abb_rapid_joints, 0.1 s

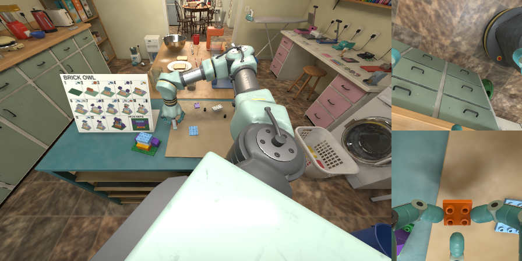R joints 96 65 -112 108 -118 86 -1, 439 -379 915, 0 0 -100, -95 -31 0, 33, tips 0 -25 133, 22 13 133, -20 12 132. L joints 104 80 -85 117 -128 133 -100, 358 428 1095, 0 0 -100, 0 -100 0, 142, tips 0 82 147, 71 -41 147, -71 -41 147. Torso joints 405. Base. Head -54 50. Camera 70 -62 1435, 38 -52 -77, -81 -59 0
T_ROB_R: MoveAbsJ [95.8,65.1,-112.4,107.7,-118.2,86.4,-0.9], vmax, fine, tool0;
T_ROB_R: g_MoveTo 33.5;
T_ROB_R: Set_thumb [0.0,-25.2,133.0];
T_ROB_R: Set_index [22.3,13.4,132.9];
T_ROB_R: Set_middle [-19.8,11.7,131.9];
T_ROB_L: MoveAbsJ [103.9,80.2,-85.1,117.3,-128.3,133.2,-100.5], vmax, fine, tool0;
T_ROB_L: g_MoveTo 142.1;
T_ROB_L: Set_thumb [0.0,82.0,146.6];
T_ROB_L: Set_index [71.1,-41.1,146.5];
T_ROB_L: Set_middle [-71.1,-41.0,146.5];
Set_torso [404.9];
Set_base [0.0,0.0,0.0];
Set_head [-53.9,50.0];

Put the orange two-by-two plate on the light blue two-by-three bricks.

T_ROB_R: MoveAbsJ [97.3,63.3,-111.8,109.0,-117.9,88.6,5.5], vmax, fine, tool0;
T_ROB_R: g_MoveTo 30.5;
T_ROB_R: Set_thumb [0.0,-23.2,132.1];
T_ROB_R: Set_index [20.2,10.6,131.2];
T_ROB_R: Set_middle [-20.3,10.9,131.8];
T_ROB_L: MoveAbsJ [104.0,80.2,-85.1,117.2,-128.3,133.5,-100.6], vmax, fine, tool0;
